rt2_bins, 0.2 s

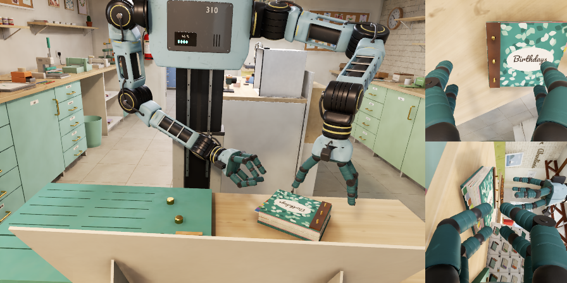R 299 187 69, 68 73 -12, 7 10 99, 9, tips 18 -13 131, 19 13 131, -19 13 131, -19 -13 131. L 440 327 114, -1 0 -100, -55 -84 1, 112, tips 18 65 132, 19 -64 132, -19 -63 132, -19 63 132. Base. Camera 1062 40 441, -94 2 -33, 0 100 4

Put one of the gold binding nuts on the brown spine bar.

0 128 128 128 128 128 128 233 128 128 128 128 128 128 128 128 128 128 128 128 128 128 128 128 128 128 0 128 128 128 128 128 128 128 128 128 128 128 128 128 128 128
